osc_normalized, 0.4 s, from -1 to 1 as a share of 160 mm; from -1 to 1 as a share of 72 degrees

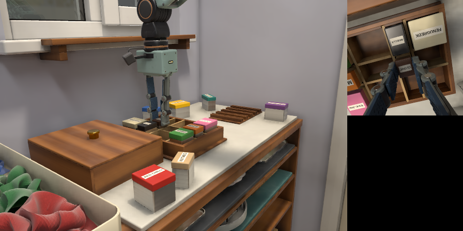R 635 111 862, 1 -1 -100, 100 0 1, 28. Camera 112 670 1080, 62 -74 -27, -77 -64 -3

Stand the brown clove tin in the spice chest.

[0.002, 0.001, -0.001, 0.000, 0.000, 0.000, 0.44]
